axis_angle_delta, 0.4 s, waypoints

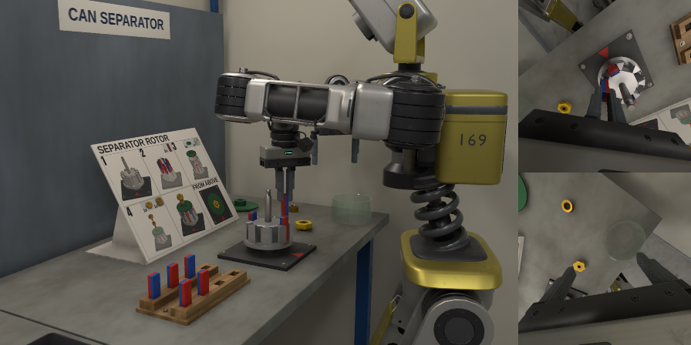R 203 -442 1001, 0 0 -100, -90 -44 0, 110. L 300 -144 960, 0 0 -100, 88 48 0, 11. Base. Camera 114 1056 1248, 20 -96 -19, -98 -20 0

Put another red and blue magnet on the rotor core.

right position: 0.0 0.0 0.0
left position: -0.2 0.1 -2.5; rotation: 0.71 -0.14 -0.69 0.4; gripper: 0.0
base: 0.0 0.0 0.0
